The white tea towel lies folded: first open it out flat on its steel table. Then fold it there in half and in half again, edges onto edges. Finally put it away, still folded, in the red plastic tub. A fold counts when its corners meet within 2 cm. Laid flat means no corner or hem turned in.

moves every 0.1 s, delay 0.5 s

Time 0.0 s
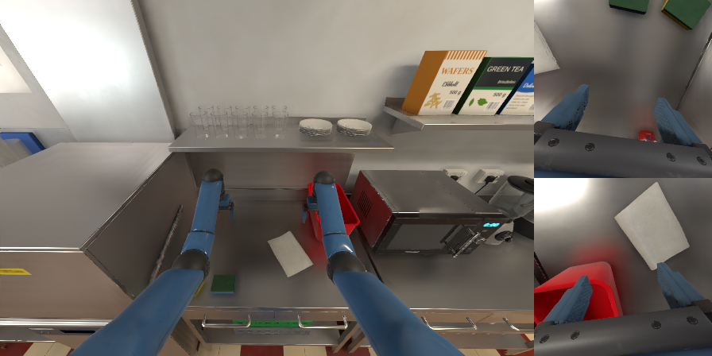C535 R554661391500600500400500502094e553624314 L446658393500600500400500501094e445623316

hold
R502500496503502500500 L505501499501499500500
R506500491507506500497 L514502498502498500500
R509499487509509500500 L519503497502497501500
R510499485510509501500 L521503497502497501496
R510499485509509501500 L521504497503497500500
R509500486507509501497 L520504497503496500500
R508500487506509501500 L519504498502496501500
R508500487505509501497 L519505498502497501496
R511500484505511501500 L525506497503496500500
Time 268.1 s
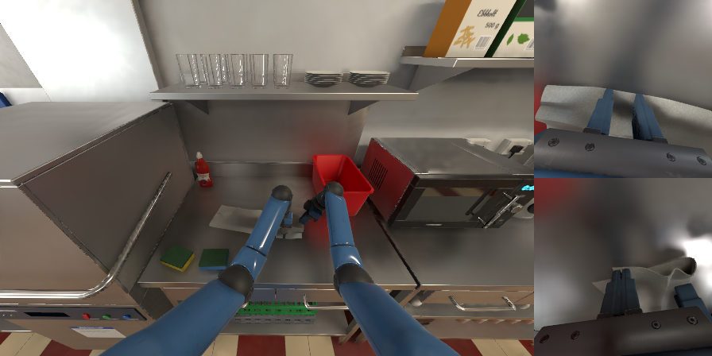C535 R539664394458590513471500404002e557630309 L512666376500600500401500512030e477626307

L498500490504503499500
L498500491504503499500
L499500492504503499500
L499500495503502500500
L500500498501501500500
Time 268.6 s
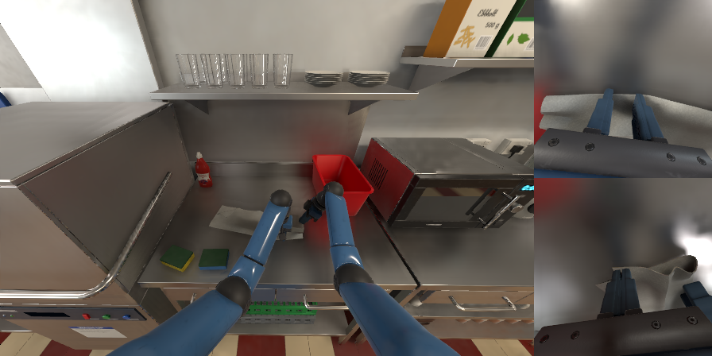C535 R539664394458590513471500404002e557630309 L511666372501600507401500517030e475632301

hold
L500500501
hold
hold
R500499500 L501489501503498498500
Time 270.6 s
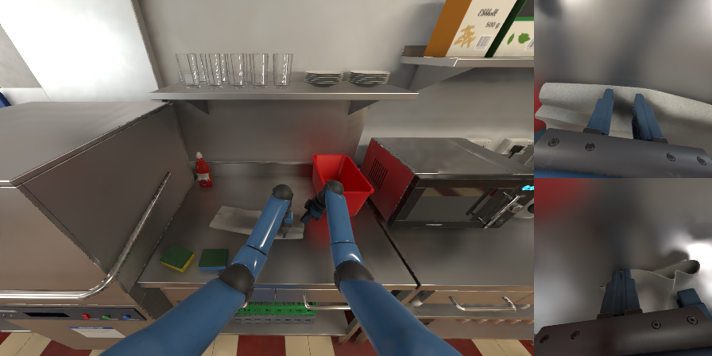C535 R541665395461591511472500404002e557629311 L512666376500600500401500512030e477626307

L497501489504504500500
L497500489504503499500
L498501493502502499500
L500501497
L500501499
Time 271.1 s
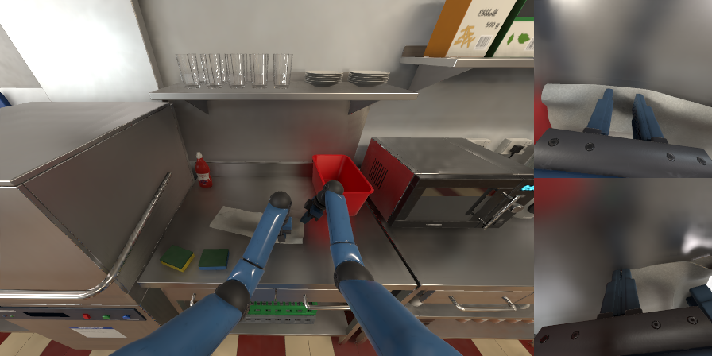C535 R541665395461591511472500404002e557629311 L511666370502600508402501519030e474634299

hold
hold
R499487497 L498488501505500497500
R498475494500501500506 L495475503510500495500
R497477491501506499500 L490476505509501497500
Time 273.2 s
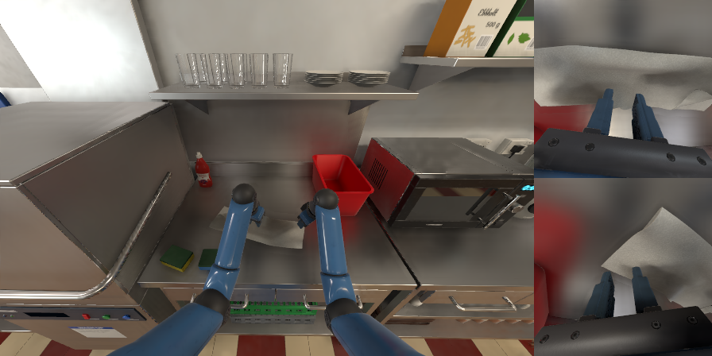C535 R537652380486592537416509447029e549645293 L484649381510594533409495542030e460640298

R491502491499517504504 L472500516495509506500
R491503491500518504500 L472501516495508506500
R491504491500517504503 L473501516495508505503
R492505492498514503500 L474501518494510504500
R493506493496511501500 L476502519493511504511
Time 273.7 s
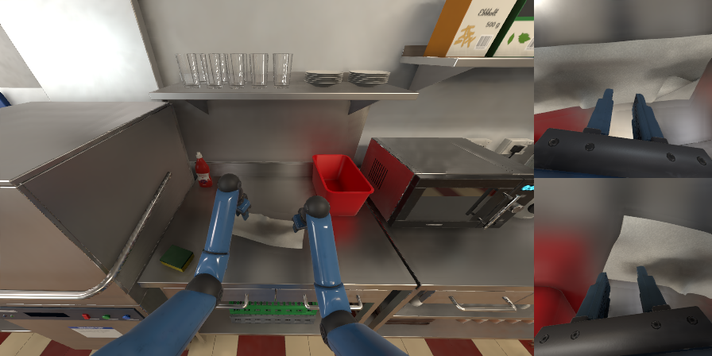C535 R533653375495591540403504477041e545648288 L470648389509596526417492555030e454634307

R495508495495507500500 L482504519493512502500
R496509497495502500500 L486505519493512500504
R498511498496500500500 L490503515494509500500
R499513499496500499500 L494501509497505500500
R500514500496500499500 L497500504
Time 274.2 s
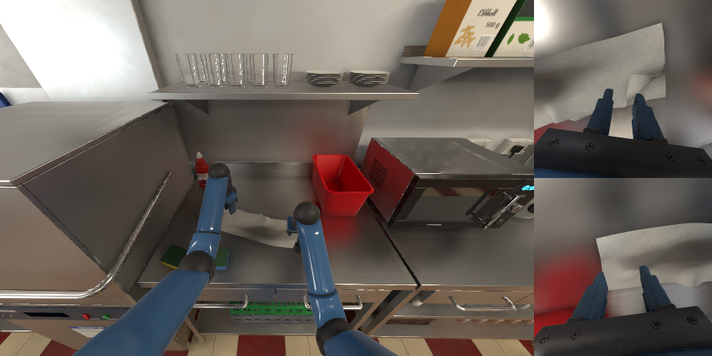C535 R528655370501592539400497509048e542649285 L455649399503599514429492570030e448622317

R500513501496500499500
R500509500
R500503500499500500500
hold
hold
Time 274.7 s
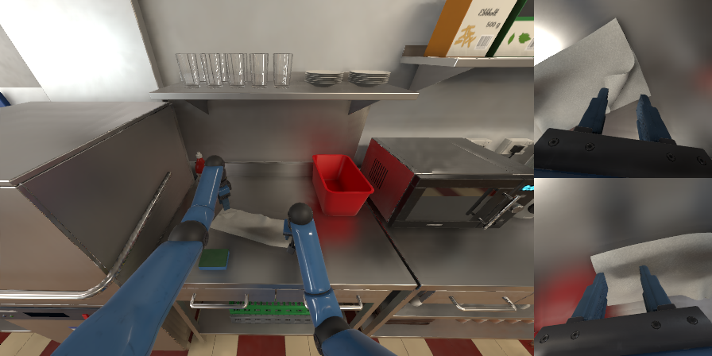C535 R527661368504595531401499516048e540649285 L447651407503600502444500583042e445603327

hold
L504511494499508501500
L507522489499515502497
L508525488499515502500
L506523490499512502500
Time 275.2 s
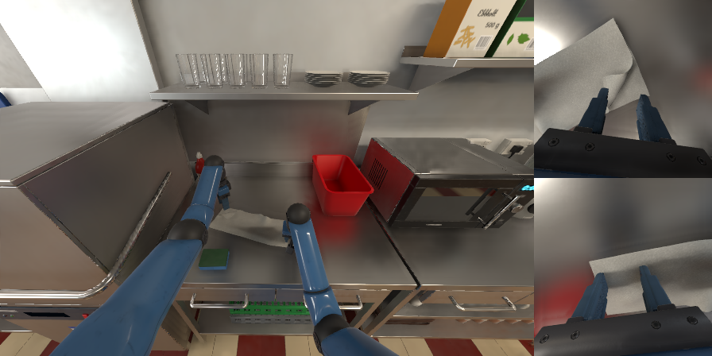C535 R527665369505596527401501516048e540649286 L447651408503600502444500583042e445603327

L504520494499507501500
L501515498
L500507500
L500502501500500500490
L499500503
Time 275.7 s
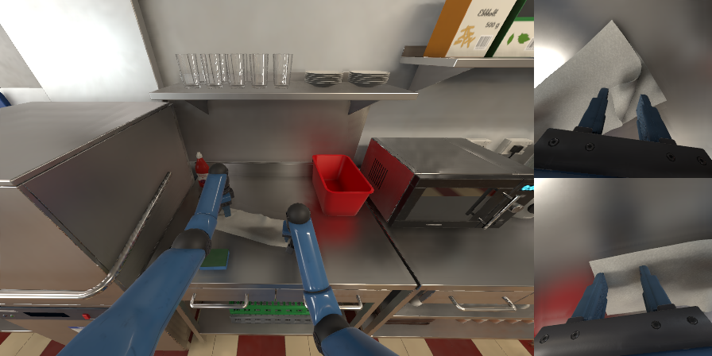C535 R527665369505596527401501516048e540649286 L450660404501600500460500592039e446610325

L499500504500500500490
L498500505
L498500505500500500492
L498500505
L498501504500500500496
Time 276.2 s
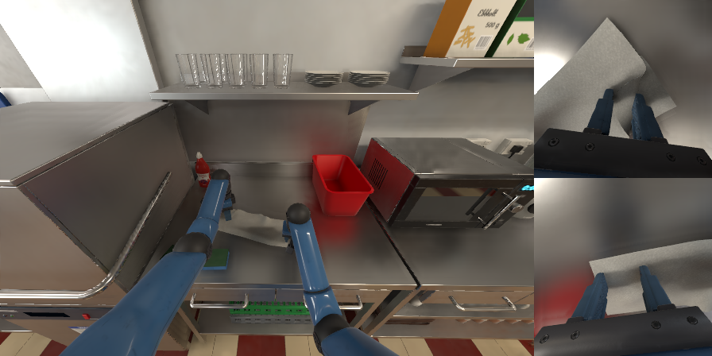C535 R527665369505596527401501516048e540649286 L450666403500600500464500593029e447612323

L499500504
L499500503500500500495
L499501503
L498500504
hold
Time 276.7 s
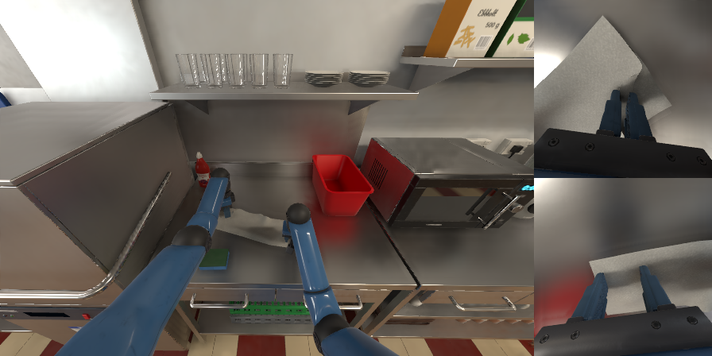C535 R527665369505596527401501516048e540649286 L449665406500600500464500593006e447607326

hold
L500495501
L500490501
L500487502
L500488501
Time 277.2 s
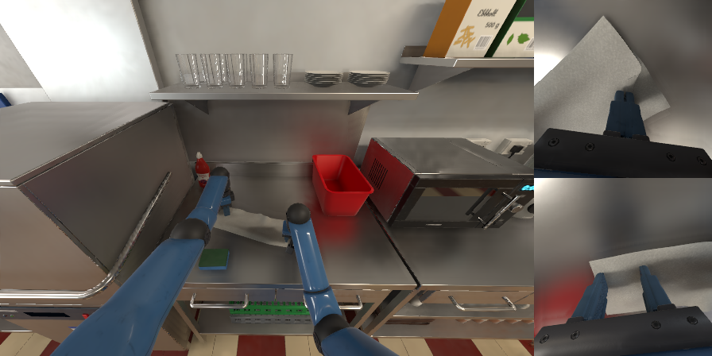C535 R526665369505596527401501516048e540649286 L448665407500600500464500593002e446602328

L500492501
hold
hold
hold
hold
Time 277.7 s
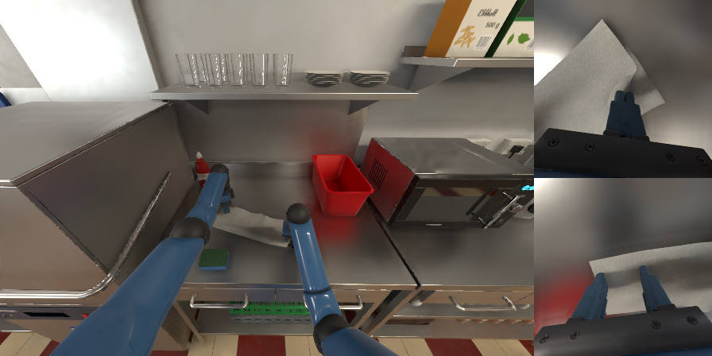C535 R527665369505596527401501516048e540649286 L448661408500600500464500593002e446601328

L507495494500493500500
L514491489500486500500
L519495485500484500500
L519502483500485500500
L512510488500490500500
L505513495499496500500
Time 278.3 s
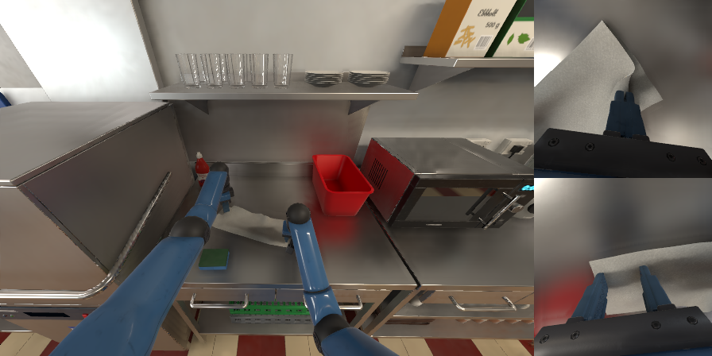C535 R527665369505596527401501516048e540649286 L449659408500600500463500593002e446601328

L501514499
L499514501
L497509505
L494501509
L492499510500499500500
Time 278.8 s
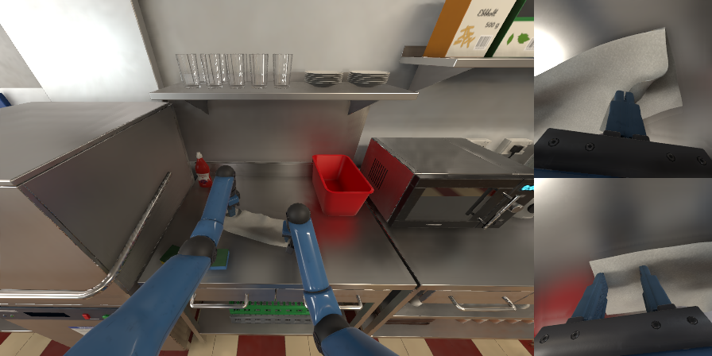C535 R526665369505596527401500516048e540649286 L457660401500600500442500581002e450614322

L492496510
L492493511502500498500
L492491512503500497500
L491492512504500495500
L491494512506500492500
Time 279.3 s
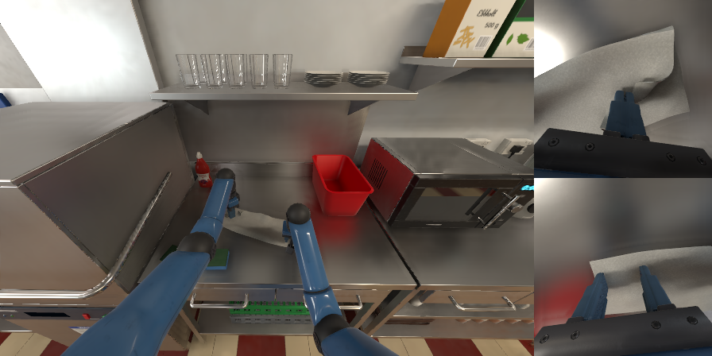C535 R526665369505596527401500516048e540649286 L455664403500600500441500581002e450612324

L491497512507500490500
L491499512507500490500
L491502512508499490500
L492504513508499490500
L491504512507500490500
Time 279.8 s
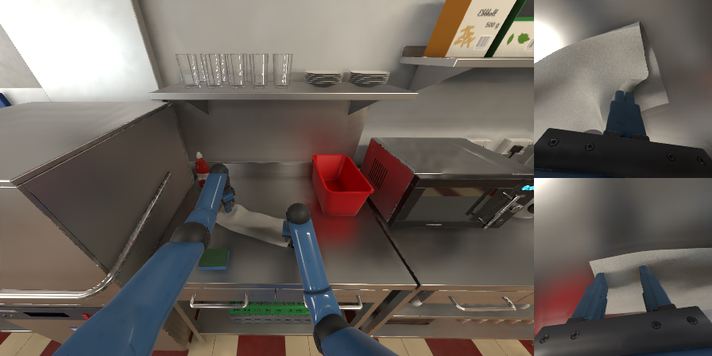C535 R526665369505596527401500516048e540649286 L450660409506600505441500581002e446605327

L492504511507500491500
L493504510508500489500
L493503509509500488500
L495501506506499492500
hold
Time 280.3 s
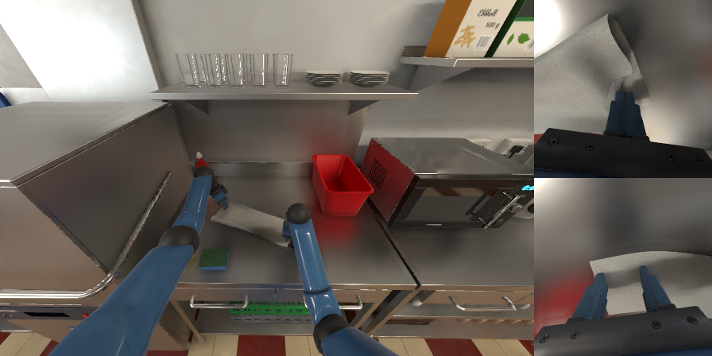C535 R527665369505596527401500516048e540649286 L446661416525595518441500581002e438607326

hold
hold
hold
hold
hold
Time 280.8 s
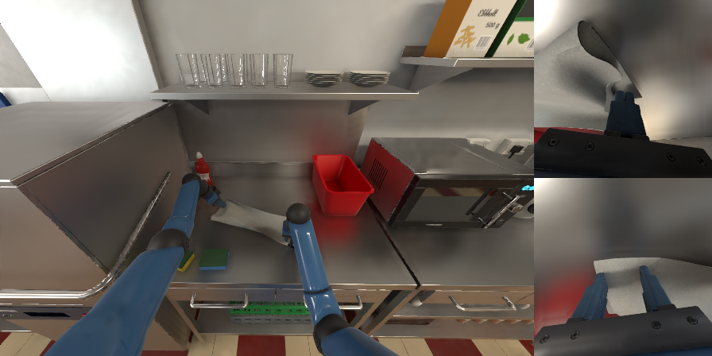C535 R526665369505596527401500516047e541649286 L443663420541586529441501581002e431609324

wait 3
L498490500
L497480500500499501510
L498480500499496501506
L501485499497492502512
L502490499495488503500
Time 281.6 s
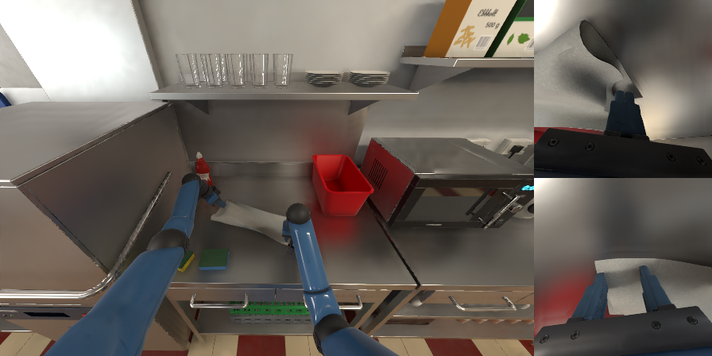C535 R526665369505596527401500516047e540649286 L443663420541586529441500581002e431609324

L503494499494485504521
L504496497494485504500
L505496497494485504518
L505496498493485505500
L504495498494485505508
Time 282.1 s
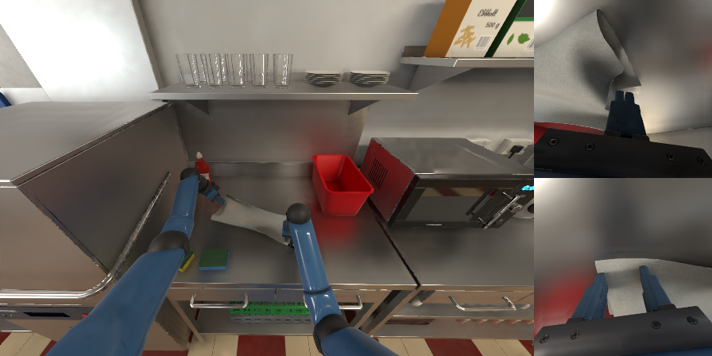C535 R526665369505596527401500516047e540649286 L442655420538588530437501577002e432610323

L504496497494485504500
L504497497494485504508
L504496498494485504500
L504496498494486504500
L503497499496492503500
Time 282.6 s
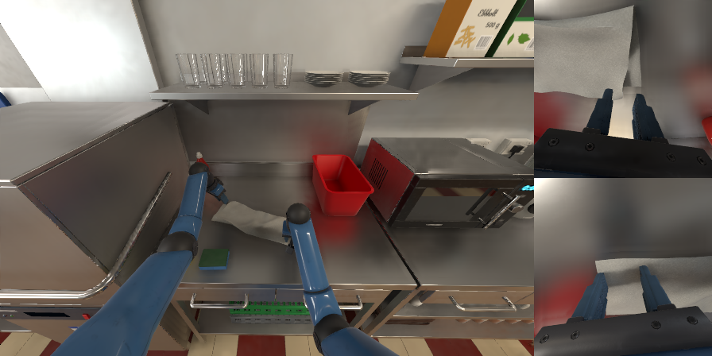C535 R527665369505596527401500516047e541649286 L444652419522594528417503556030e438611324

hold
hold
L500500500500500500500
L500500500
L500500499500501500500
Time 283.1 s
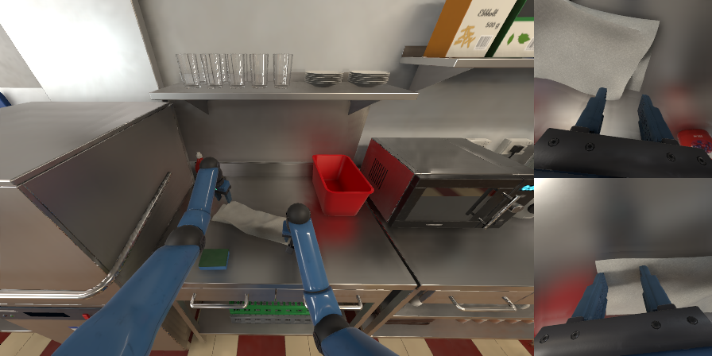C535 R527665369505596527401501516047e540649286 L446650417507597521404501530046e443606326

L498499497499507501500
L496499494497514502500
L495498493497517502500
L495498493497517502500
L495497493497517502500
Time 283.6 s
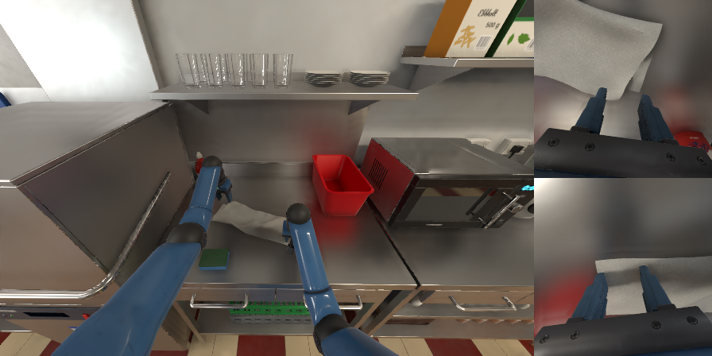C535 R527665369505596527401501516047e541649286 L447650417506598520404500527046e444605326

L496497493497517503500
L496498493497517503500
L496499493497517502500
L496499493497516502500
L496500494497516503500
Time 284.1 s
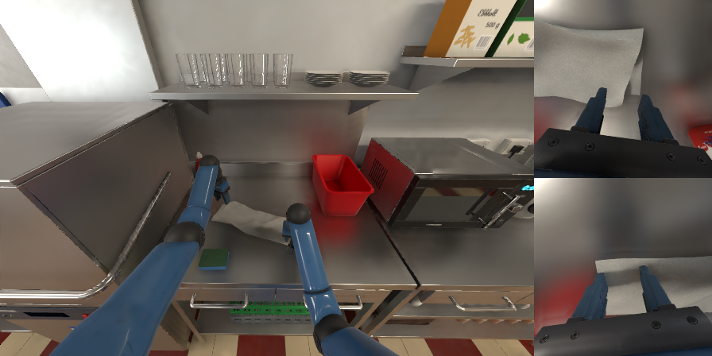C535 R527665369505596527401501516047e540649286 L444649414507599514413499550046e442604327

L496500494497517503500
L496500494497517502503
L497500494498517502500
L497501494499517501505
L497502494500517501500
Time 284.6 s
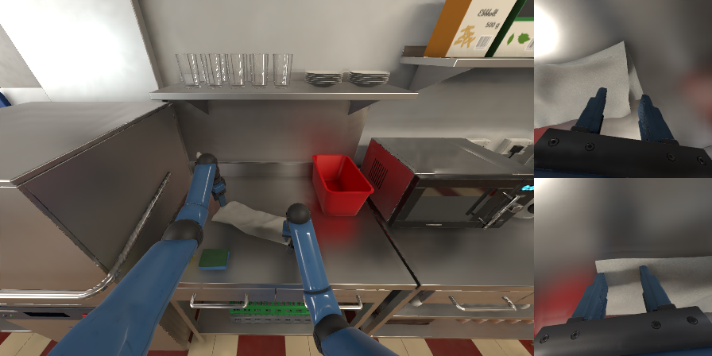C535 R527665369505596527401501516047e540649286 L442648410506600507434499575046e441603327

L497503494500517501508
L497503494500517501500
L497503495500517501500
L498503495500517501500
L498503495500518501504
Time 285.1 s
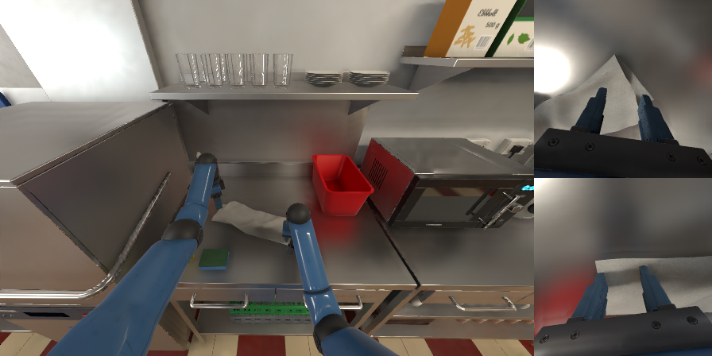C535 R527665369505596527401501516047e540649286 L440649407503600501463500593046e441603327

L498504495499518501500
L498504495499517500500
L498504495500517500500
L498503495500516501500
L499502497500509501500
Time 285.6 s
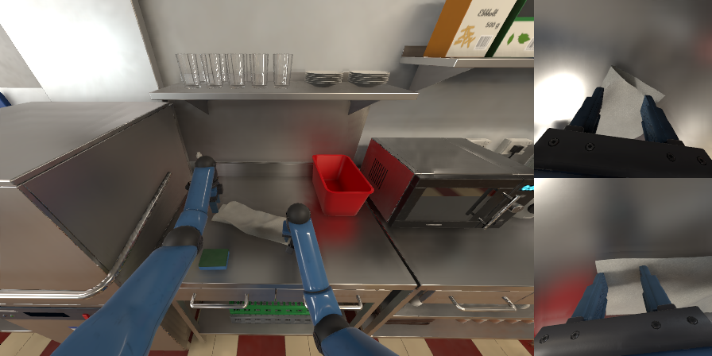C535 R527665369505596527401501516047e540649286 L438650404502600501495499600054e441608325

L500500499500503500503
L500500500
hold
hold
hold
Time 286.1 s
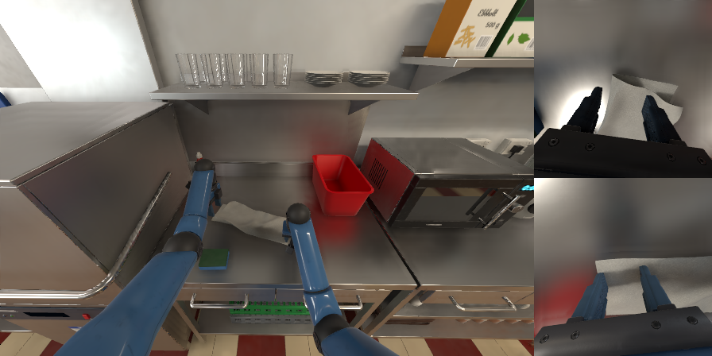C535 R527665369505596527401501516047e540649286 L437653401500600500528500596058e440612323

hold
hold
L508511498500502500482
L515522496500503500500
L512522497500502500500
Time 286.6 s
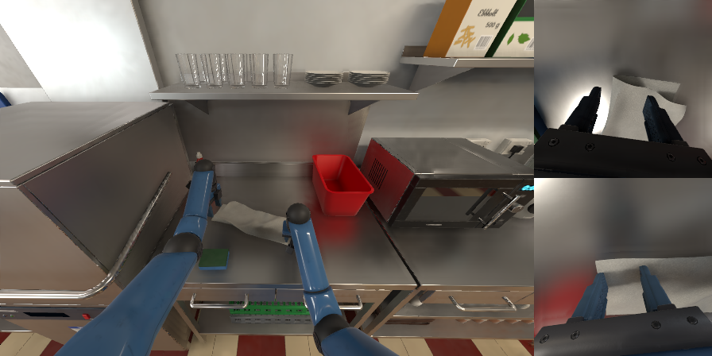C535 R527665369505596527401501516047e540649286 L437653401500600500531500595061e440612323

L505517500
L502516501
L501514501
L500508500
L500503500500500500489
L499500498
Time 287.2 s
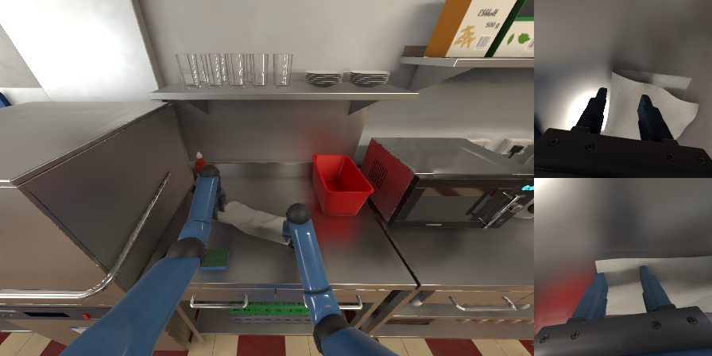C535 R526665369505596527401501516047e540649286 L441660400500600500534500594043e442616321

L498499495500500500490
L498500494
L498500494500500500490
L498500495500500500490
L499500497500500500476
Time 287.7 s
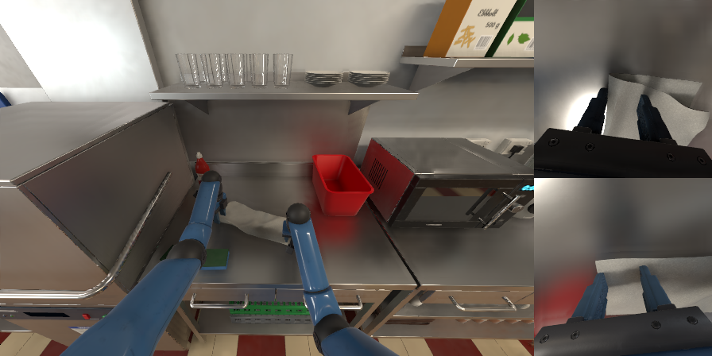C535 R527665369505596527401501516047e540649286 L442666400500600500534500594043e443616321

L499500497
L499500496500500500472
L499500496
L499500497
hold
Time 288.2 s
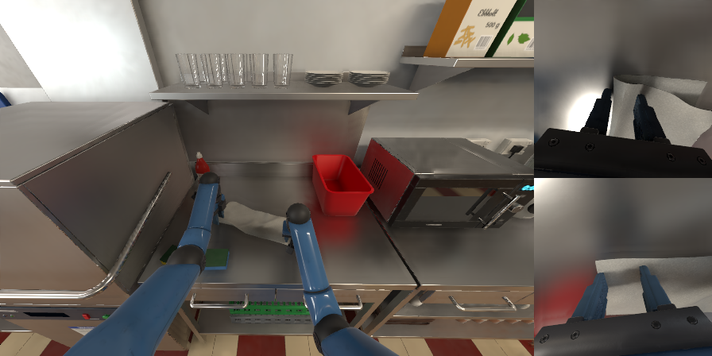C535 R527665369505596527401501516047e540649286 L440665397500600500534500594033e442620318

hold
hold
L500499498500500500508
L499499496500500500517
L499500496
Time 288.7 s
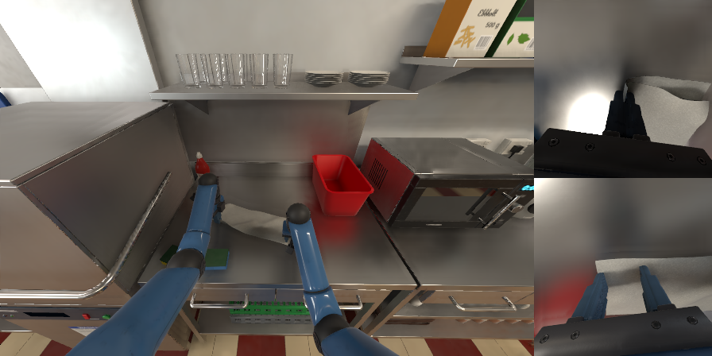C535 R527665369505596527401501516047e540649286 L440665395500600500534500594003e442623317

L499499496500500500520
L498497496
L498496497500500500508
L499495497
L499495496500500500503
L498498493503500500500
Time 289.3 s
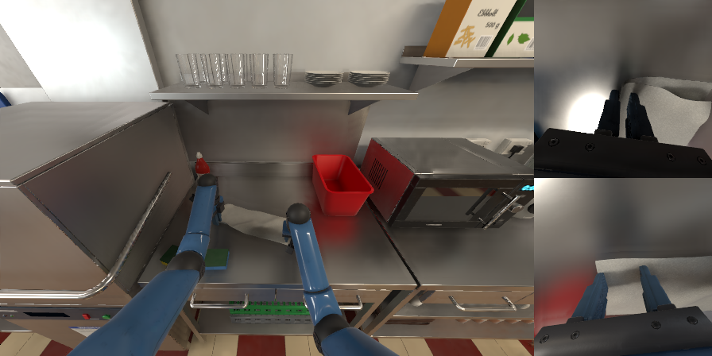C535 R527665369505596527401501516047e540649286 L440665394500600500534500594020e442624316

L497499491505500501500
L496501490505500501500
L496504490504500500500
L497507492
L499506495500500500505
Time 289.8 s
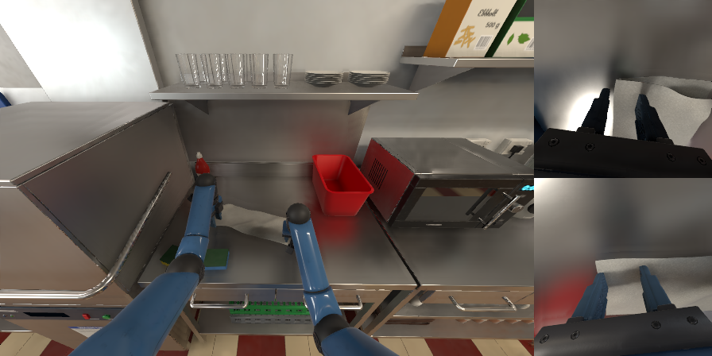C535 R527665369505596527401501516047e540649286 L439663392501600500534499594038e441626315

L500496498503500500500
L501485501508500501512
L502481508
L504483515501500500511
L504487519496499499500
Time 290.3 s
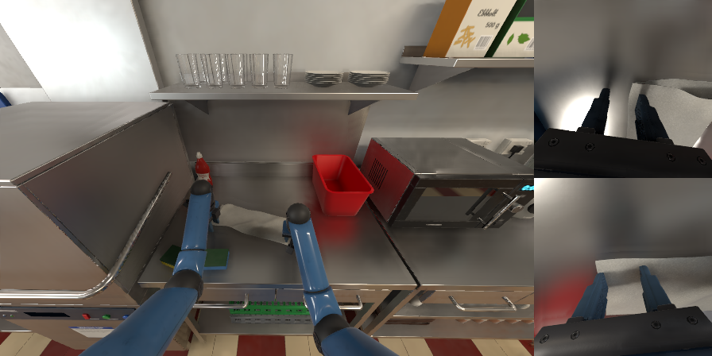C535 R527665369505596527401500516047e540649286 L437665387500600508534492594038e441634307

L504492519492499499505
L504493519490499500500
L504492519491499500511
L506489525495499499500
L507488530498498500500
